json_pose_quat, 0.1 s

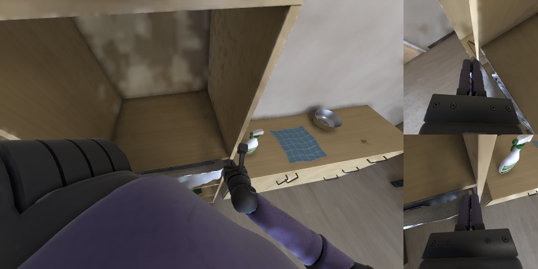R 294 69 1282, 65 43 -63, 57 -82 2, 3. L -20 393 1281, -26 72 -65, 97 16 -20, 3. Head 35 55. Camera 71 41 1749, 47 33 -82, 57 -82 0
{"right": {"position": [0.294, 0.069, 1.282], "rotation": [0.120, -0.859, -0.275, -0.414], "gripper": 0.003}, "left": {"position": [-0.020, 0.393, 1.281], "rotation": [0.374, -0.617, -0.665, -0.194], "gripper": 0.003}, "head": [0.609, 0.960]}

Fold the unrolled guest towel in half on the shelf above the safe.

{"right": {"position": [0.309, 0.086, 1.304], "rotation": [0.104, -0.850, -0.259, -0.447], "gripper": 0.000}, "left": {"position": [-0.005, 0.406, 1.303], "rotation": [0.407, -0.603, -0.639, -0.249], "gripper": 0.001}}
